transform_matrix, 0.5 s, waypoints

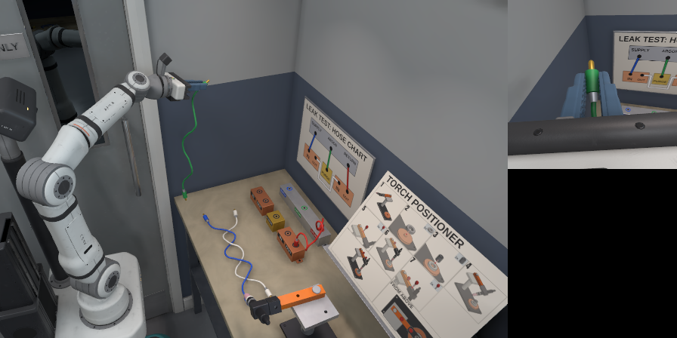R 462 331 1395, 90 35 -25, 36 -93 0, 14. Camera 261 -825 1975, 25 74 -62, 95 -30 4
matrix: 0.230 0.364 0.902 0.462 0.088 -0.931 0.353 0.331 0.969 -0.002 -0.247 1.395; gripper: 0.014

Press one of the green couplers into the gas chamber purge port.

matrix: 0.231 0.364 0.902 0.462 0.087 -0.932 0.353 0.331 0.969 -0.003 -0.247 1.396; gripper: 0.000
